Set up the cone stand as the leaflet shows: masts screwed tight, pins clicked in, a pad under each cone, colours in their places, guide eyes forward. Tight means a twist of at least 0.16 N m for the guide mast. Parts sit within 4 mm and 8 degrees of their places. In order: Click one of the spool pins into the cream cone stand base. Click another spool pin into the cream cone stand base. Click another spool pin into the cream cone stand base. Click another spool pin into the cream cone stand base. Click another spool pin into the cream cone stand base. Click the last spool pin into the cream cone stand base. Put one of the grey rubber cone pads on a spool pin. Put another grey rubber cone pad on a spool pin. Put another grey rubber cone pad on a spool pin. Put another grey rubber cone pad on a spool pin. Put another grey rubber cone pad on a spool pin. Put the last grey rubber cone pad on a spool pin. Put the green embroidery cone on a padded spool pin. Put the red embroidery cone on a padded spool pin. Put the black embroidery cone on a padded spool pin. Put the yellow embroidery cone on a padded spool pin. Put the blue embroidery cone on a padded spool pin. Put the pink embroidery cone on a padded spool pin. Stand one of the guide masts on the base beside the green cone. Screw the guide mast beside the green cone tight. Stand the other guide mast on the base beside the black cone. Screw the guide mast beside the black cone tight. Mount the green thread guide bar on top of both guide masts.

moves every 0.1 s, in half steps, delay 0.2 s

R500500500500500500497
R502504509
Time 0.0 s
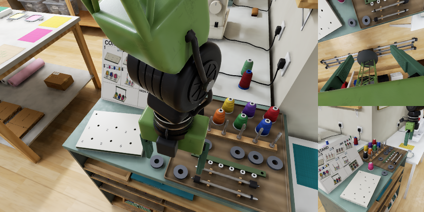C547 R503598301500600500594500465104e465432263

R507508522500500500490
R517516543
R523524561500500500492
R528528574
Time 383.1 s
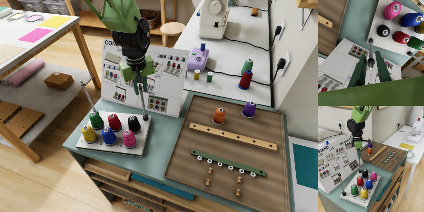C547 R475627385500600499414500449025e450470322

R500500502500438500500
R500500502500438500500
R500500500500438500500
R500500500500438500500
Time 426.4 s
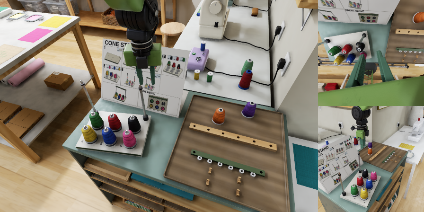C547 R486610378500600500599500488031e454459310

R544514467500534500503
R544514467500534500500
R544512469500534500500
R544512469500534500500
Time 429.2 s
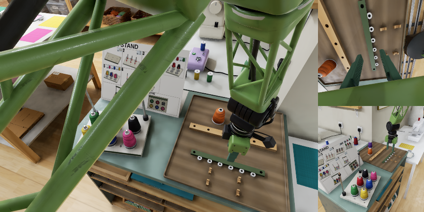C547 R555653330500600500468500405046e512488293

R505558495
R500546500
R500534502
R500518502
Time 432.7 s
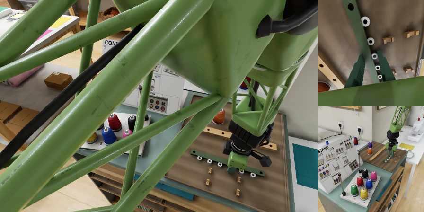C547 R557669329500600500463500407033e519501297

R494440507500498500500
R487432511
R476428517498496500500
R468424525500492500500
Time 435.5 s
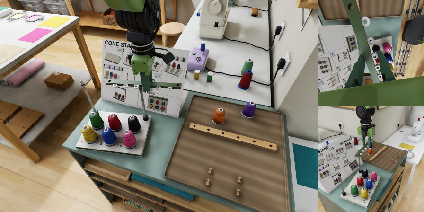C547 R478608376501600500484500401033e449455308

R415502540
R417504541
R424504536
R434504530
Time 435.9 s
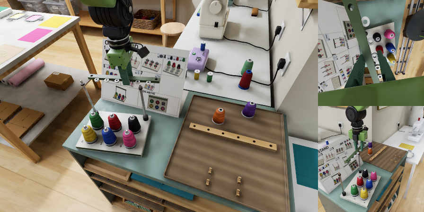C547 R462608383501600500484500401033e437456313

R455516518
R477528509
R493532503
R500524500
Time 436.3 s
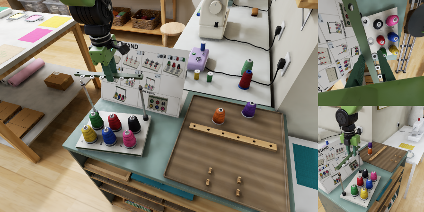C547 R450610389501600500484500401033e431459318

R500512498
hold
hold
R500500500
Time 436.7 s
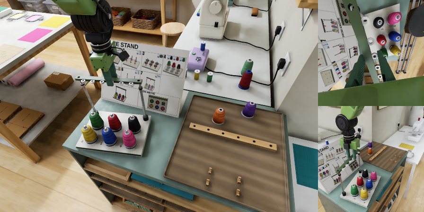C547 R450614389501600500484500401033e432461319

hold
R504500499
R506500499500502502500
R504500499
R500500498
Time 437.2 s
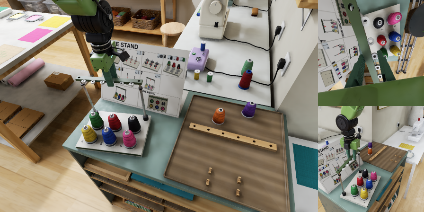C547 R451615389500600500483500401033e432461319

R498500498
R500502500
R500506500
R500508500
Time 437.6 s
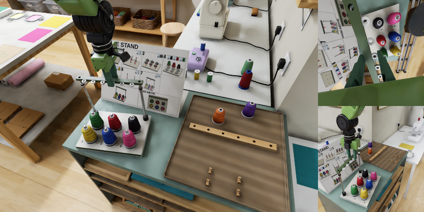C547 R451615388500600500483500401033e433461319

R500506500
R500506500
R500506500
R500506500
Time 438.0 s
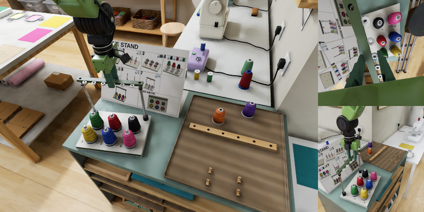C547 R451616388500600500483500401033e433462320

R500506500
R500506500
R500506500
R500508500
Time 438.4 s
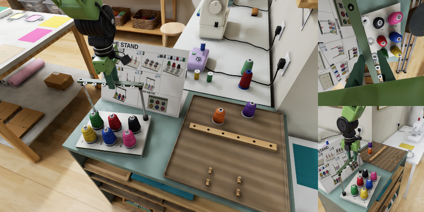C547 R451618388500600500483500401033e433463321

R500508500
R500506500
R498506500
R498506500
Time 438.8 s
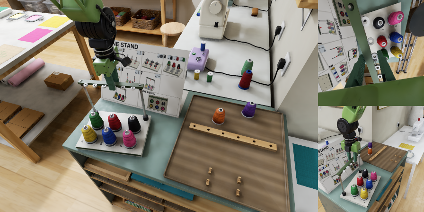C547 R451619388500600500483500401033e433464322

R500500500
R500500500500500500500
R500500500
hold
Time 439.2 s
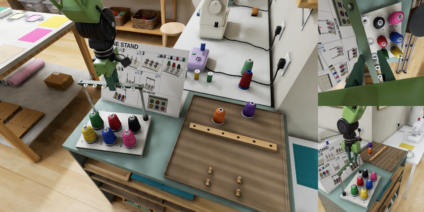C547 R451620388500600500483500401033e433464322

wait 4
R500502500
hold
hold
R500504500
hold
R500506500
hold
hold
R500508500
R500510500
hold
R500500500
hold
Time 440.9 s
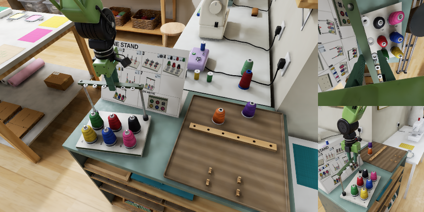C547 R451620388500600500484500401033e433464322

hold
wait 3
R500502500500500500517
hold
R500500500
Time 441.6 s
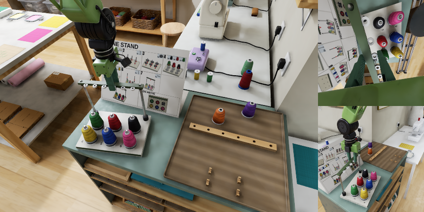C547 R451620388500600500484500401033e433464322

hold
hold
R500488500
R500474500
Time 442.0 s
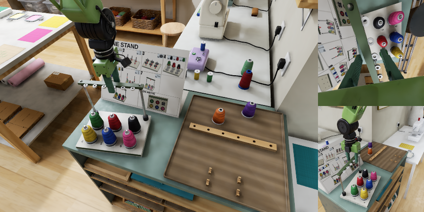C547 R451620388500600500483500401050e433464322

R500450498
R501434496500500500503
R502428484
R501434469500500500508
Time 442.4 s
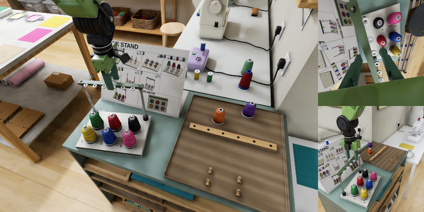C547 R451612388500600500484500401050e432458317

R501448451
R500462436500500500507
R501470422
R501472414498500500508
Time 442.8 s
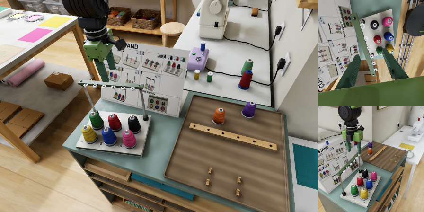C547 R451599378500600501484501401066e431447306

R502472410
R502474410500500502507
R502474410
R502474412498500500507
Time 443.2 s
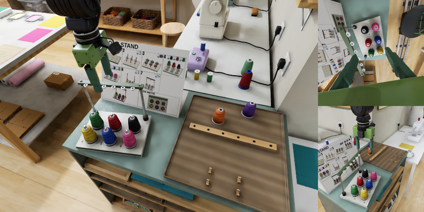C547 R451593362500600501484501401077e431437293

R503474416
R504476421
R505480435
R500486455
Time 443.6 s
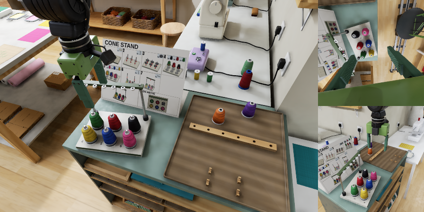C547 R452587342500600500484500401088e430429280

R499492477
R500498492500500500505
hold
hold
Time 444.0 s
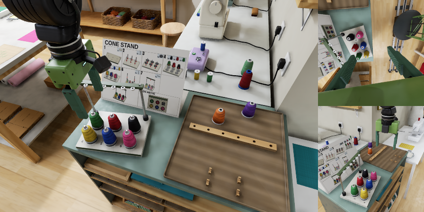C547 R452585335500600500484501401091e430426275

R500500500500500500497
hold
hold
hold
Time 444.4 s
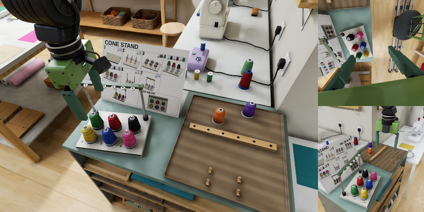C547 R452585335500600501484501401090e430426275

hold
hold
hold
hold
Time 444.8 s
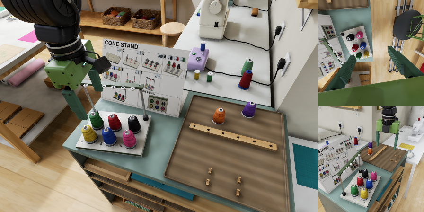C547 R452585335500600501484501401090e430426275

hold
hold
hold
hold
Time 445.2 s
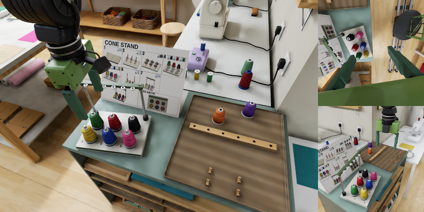C547 R452585335500600501484501401090e430426275

done
